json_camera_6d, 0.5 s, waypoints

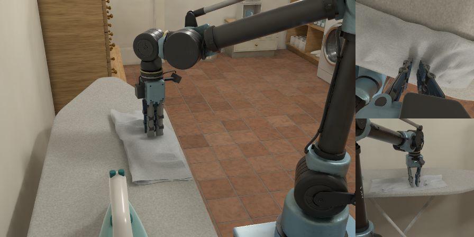R -73 28 1098, 0 90 43, -36 -41 84, 20. Camera 1409, 0 -90 -44
{"arm": {"position": [-0.073, 0.028, 1.098], "rotation": [-0.934, 0.153, -0.321, -0.356, -0.405, 0.842], "gripper": 0.020}}

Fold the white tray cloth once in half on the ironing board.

{"arm": {"position": [-0.088, -0.031, 1.110], "rotation": [-0.970, 0.104, -0.219, -0.242, -0.419, 0.875], "gripper": 0.007}}
